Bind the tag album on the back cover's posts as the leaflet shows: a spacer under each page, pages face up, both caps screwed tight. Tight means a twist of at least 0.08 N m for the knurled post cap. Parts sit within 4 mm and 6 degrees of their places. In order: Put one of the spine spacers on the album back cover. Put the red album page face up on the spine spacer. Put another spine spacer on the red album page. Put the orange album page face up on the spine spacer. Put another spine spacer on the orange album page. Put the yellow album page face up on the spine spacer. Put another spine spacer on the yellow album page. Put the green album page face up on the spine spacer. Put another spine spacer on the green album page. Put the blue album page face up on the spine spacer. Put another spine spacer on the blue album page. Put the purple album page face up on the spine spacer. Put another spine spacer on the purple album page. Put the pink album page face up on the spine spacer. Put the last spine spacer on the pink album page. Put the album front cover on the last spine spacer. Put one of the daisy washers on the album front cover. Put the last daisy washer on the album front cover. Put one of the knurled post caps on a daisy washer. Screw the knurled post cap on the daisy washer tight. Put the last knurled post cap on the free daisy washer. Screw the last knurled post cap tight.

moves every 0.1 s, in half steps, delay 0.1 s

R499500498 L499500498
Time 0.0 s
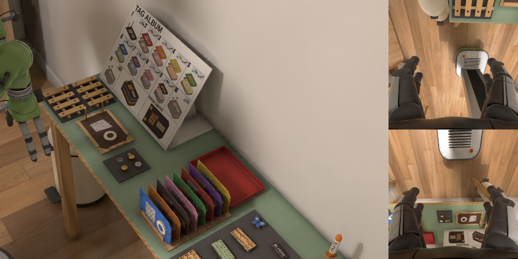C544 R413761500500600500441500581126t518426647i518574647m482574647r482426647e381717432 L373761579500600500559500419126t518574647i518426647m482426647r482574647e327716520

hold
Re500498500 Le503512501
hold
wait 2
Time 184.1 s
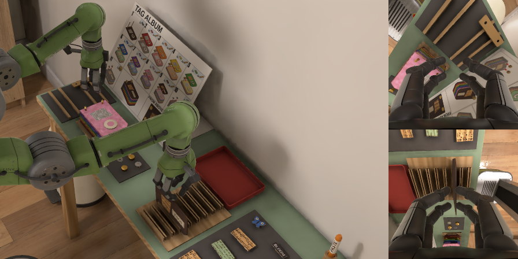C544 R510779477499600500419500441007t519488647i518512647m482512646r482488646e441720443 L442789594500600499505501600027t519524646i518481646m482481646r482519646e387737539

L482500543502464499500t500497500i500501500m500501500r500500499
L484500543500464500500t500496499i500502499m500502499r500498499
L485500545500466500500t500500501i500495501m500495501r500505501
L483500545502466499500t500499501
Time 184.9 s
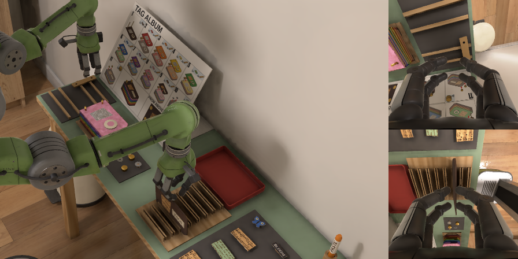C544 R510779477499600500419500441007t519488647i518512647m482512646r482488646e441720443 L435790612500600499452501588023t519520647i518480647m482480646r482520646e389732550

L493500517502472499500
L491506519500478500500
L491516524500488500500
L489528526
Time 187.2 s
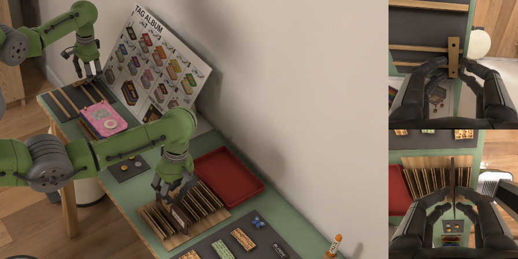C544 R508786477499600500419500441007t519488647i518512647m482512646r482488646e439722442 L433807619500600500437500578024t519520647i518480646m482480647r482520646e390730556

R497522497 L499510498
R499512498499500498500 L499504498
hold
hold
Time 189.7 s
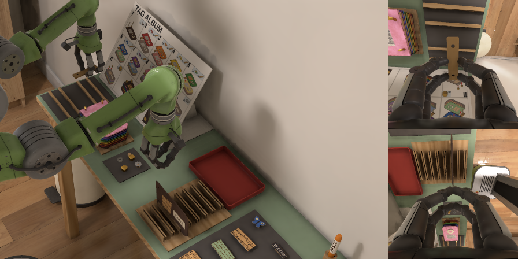C544 R496762493500600500419500441000t519495646i518505646m482505645r482495645e436714446 L440786598500600501439499579014t519514647i518484646m482485646r482516646e388734543

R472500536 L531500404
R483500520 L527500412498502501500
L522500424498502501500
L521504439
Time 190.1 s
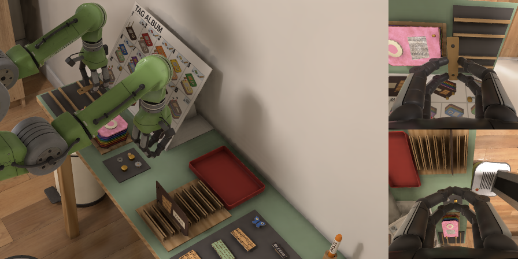C544 R493762497500600500419500441000t519495646i518505646m482505645r482495645e435715448 L446786581500600501440499580014t519514647i518484646m482485646r482516646e386737534

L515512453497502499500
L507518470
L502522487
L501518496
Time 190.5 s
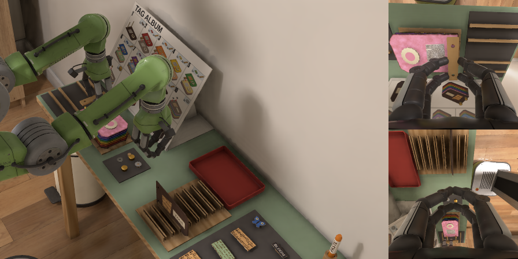C544 R494762497500600500419500441000t519495646i518505646m482505645r482495645e436715448 L448790576500600500441500581014t519514647i518484646m482485646r482516646e385738531

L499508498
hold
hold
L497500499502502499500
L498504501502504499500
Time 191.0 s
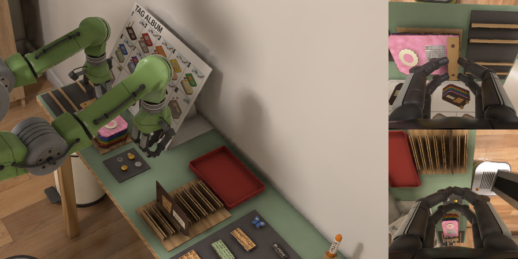C544 R494762497500600500419500441000t519495646i518505646m482505645r482495645e435715448 L448791576500600500441500581014t519514647i518484646m482485646r482516646e385738531

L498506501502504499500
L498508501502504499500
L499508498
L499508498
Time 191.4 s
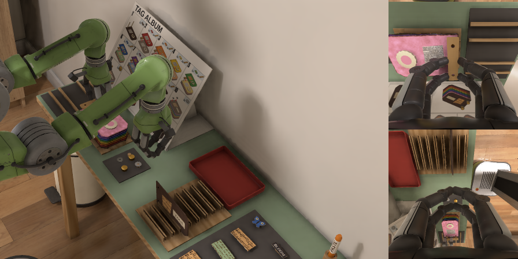C544 R494762497500600500419500441000t519495646i518505646m482505645r482495645e436715448 L448793576500600501444499583014t519514647i518484646m482485646r482516646e385739530

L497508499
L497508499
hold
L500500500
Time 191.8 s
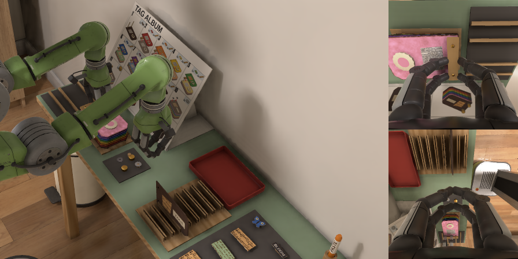C544 R494762497500600500419500441000t519495646i518505646m482505645r482495645e435715448 L448795576500600501444499583014t519514647i518484646m482485646r482516646e385739530

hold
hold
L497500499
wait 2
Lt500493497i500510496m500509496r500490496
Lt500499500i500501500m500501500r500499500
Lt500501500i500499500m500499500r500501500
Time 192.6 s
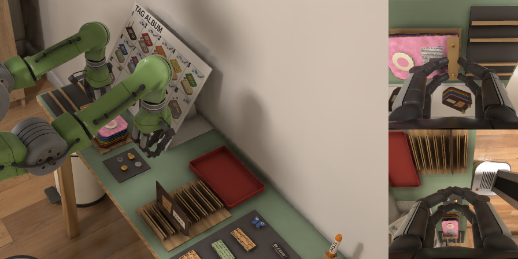C544 R494762497500600500419500441000t519495646i518505646m482505645r482495645e436715448 L448795576500600501444499583015t519515647i518484646m482484646r482516646e385739530

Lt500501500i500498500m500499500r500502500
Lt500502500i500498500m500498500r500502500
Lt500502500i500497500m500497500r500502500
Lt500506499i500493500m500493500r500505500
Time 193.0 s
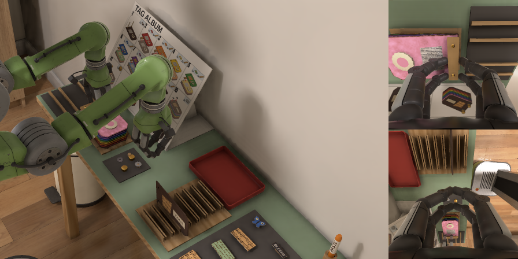C544 R494762497500600500419500441000t519495646i518505646m482505645r482495645e436715448 L448795576500600501444499583019t519517647i518482646m482483646r482519646e385739530

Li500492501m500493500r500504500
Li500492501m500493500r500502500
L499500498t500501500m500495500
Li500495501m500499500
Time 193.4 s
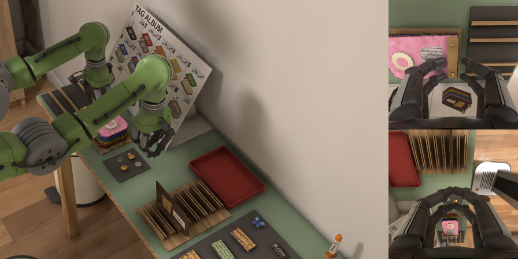C544 R493762497500600500419500441000t519495646i518505646m482505645r482495645e436715448 L448795576500600501444499583030t519523646i518477646m482476646r482522647e385739530

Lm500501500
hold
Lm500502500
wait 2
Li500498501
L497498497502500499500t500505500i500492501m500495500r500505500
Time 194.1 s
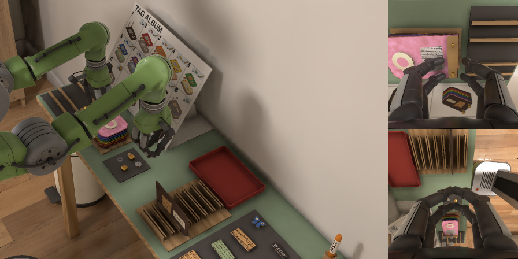C544 R494762497500600500419500441000t519495646i518505646m482505645r482495645e436715448 L448795576501600501444499583031t519523646i518475646m482477646r482522647e385739530

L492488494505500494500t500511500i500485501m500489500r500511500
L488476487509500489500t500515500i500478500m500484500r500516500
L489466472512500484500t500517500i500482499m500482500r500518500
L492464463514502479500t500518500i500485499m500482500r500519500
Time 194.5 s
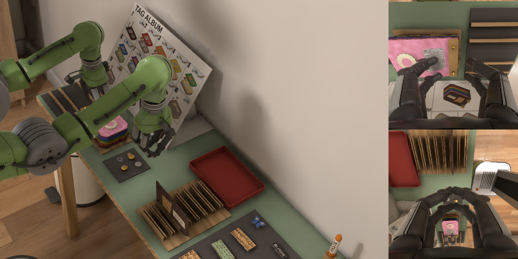C544 R494762497500600500419500441000t519495646i518505646m482505645r482495645e436715448 L446790573508599507444499583065t519538647i518456647m482463646r482536647e378741525

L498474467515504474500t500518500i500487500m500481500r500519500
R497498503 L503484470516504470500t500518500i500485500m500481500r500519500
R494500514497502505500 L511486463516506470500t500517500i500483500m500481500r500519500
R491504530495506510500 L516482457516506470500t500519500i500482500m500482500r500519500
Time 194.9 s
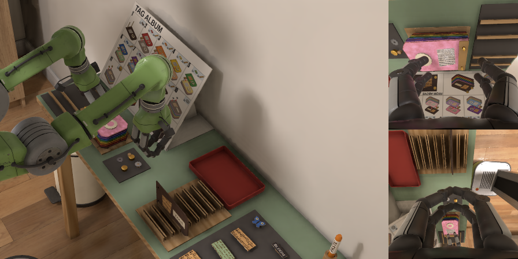C544 R493762499497600498418497442000t519495646i518505646m482505645r482495645e437714449 L448785564531593520447500585111t519563647i518436647m482437647r482563647e365744516

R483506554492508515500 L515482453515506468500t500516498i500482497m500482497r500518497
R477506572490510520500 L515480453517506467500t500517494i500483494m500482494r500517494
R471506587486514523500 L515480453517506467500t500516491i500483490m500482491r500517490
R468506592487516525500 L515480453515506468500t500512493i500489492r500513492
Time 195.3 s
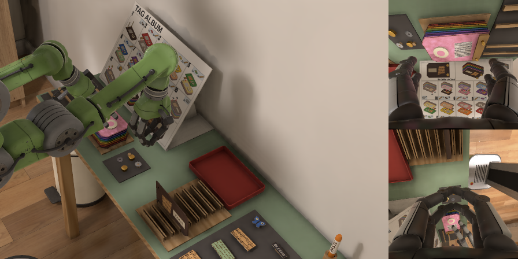C544 R487764515481598489416478451000t519495646i518505646m482505645r482495645e445709463 L453780555553580529450501587126t519585640i518415640m482416640r482584641e351744509

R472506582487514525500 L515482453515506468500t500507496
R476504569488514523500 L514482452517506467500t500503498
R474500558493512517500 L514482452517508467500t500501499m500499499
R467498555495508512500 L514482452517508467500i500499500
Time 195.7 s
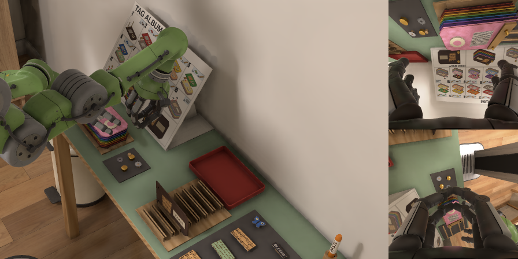C544 R481765529466592483416462461000t519495646i518505646m482505645r482495645e454702479 L457776546569564535454501589126t519589637i518412637m482411637r482589637e338743509

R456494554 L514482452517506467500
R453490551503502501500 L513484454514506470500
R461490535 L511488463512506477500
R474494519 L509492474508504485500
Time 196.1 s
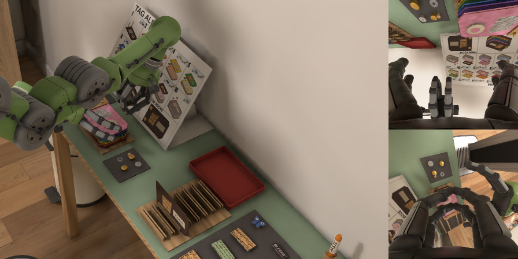C544 R472764540463591483417459463000t519495646i518505646m482505645r482495645e452701486 L460772537581544538458500591126t519589637i518411637m482411637r482589637e332742513

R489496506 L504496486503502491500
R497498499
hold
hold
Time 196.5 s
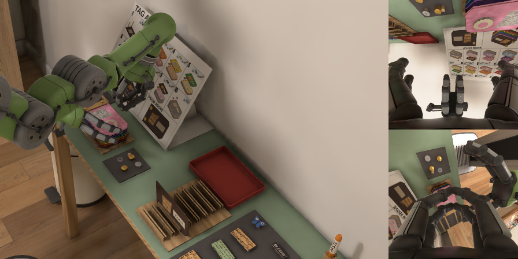C544 R471763541463591484417459463000t519495646i518505646m482505645r482495645e452701487 L461772536583540537459500591126t519589637i518411637m482411637r482589637e331742514

hold
R504500486501498497500
R512502473t500510495i500485492m500487493r500513493
R522504455503496495500t500501498i500496497m500497498r500503498
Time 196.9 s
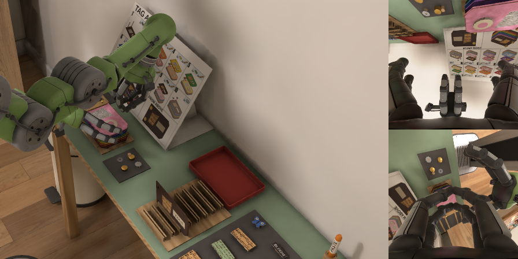C544 R473764537464592484416461461000t519495646i518505646m482506645r482495645e451702484 L461772536583540537459500591126t519589637i518411637m482411637r482589637e331742514

R529504440505494490500t500494501i500506500m500506501r500494501 L501498496
R539508425507494487500t500492501i500508501m500508502r500492502e488516441 Le501500502
R544508415507492487500t500494501
R547510410507492487500m500504501
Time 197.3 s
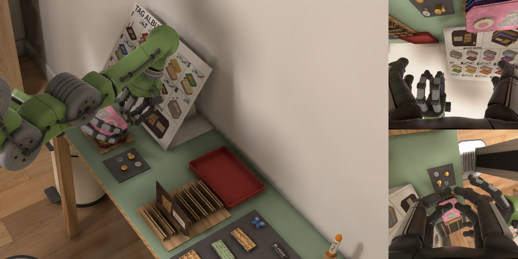C544 R481765523473595487415470456008t519487647i518511646m482512647r482488646e449706472 L461772536584540537459500591126t519589637i518411637m482411637r482589637e331742514

R547512410508492485500r500498500
R547512410508490485500
R548510412506490486500
R548510412506492486500
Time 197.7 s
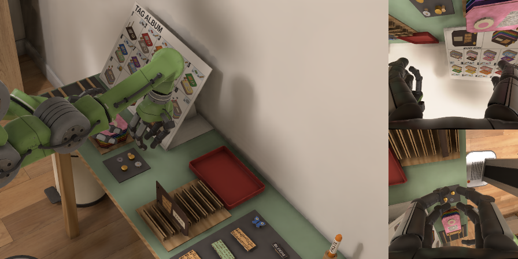C544 R494768502485599493416484448011t519487647i518513647m482513647r482486647e445711457 L461772536583540537459500591126t519589637i518411637m482411637r482589637e331742514

R548510412506492486500
R544510415506492486500
R540510420506492486500
R534512435507494487500
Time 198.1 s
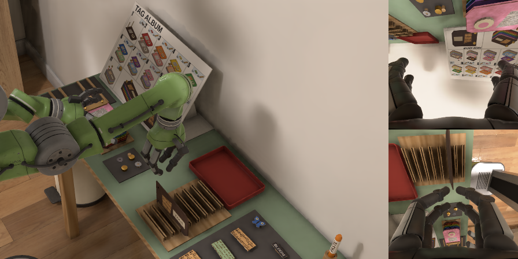C544 R504771484496600499418496443011t519487647i518513647m482513647r482486647e441716447 L461772536583540537459500591126t519589637i518411637m482411637r482589637e332742514

R526516450505494488500
R518528463
R512538473
R508536485
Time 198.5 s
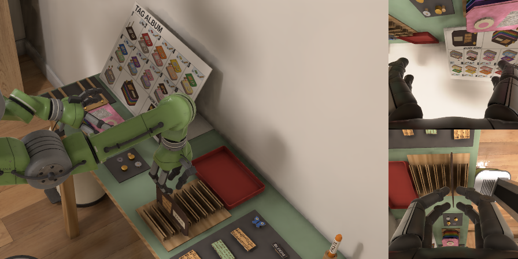C544 R508777477499600500419499441011t519487647i518513647m482513647r482486647e440720443 L461772536583541537459500591126t519589637i518411637m482411637r482589637e332742514

R501528496
R497514499
hold
R497498499
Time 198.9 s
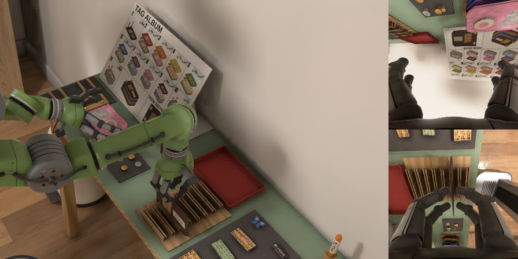C544 R508780476500600500419500441011t519487647i518513647m482513647r482486647e439721442 L461772536583540537459500591126t519589637i518411637m482411637r482589637e332742514

hold
R498500501
R499510498
R501518497
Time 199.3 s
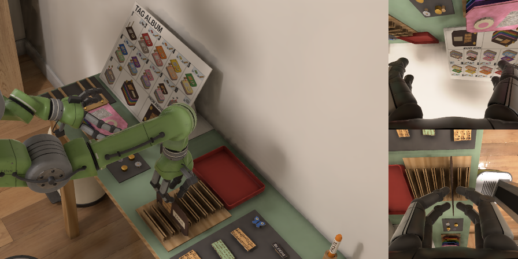C544 R508781476500600500419500441011t519487647i518513647m482513647r482486647e439722442 L461772536583541537459500591126t519589637i518411637m482411637r482589637e332742514

R503524497
R501524496
R497522497
R497518499501500497500
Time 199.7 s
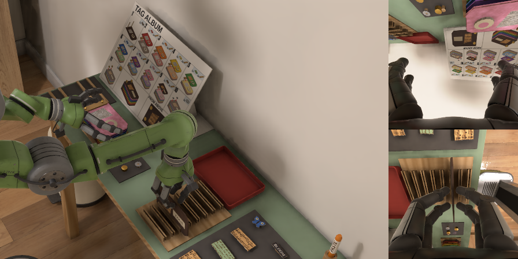C544 R509787476499600500419499441011t519487647i518513647m482513647r482486647e440724442 L461772536583541537459500591126t519589637i518411637m482411637r482589637e332742514

hold
R497502499
hold
hold
R500498500t500503500i500497500m500496500r500503500
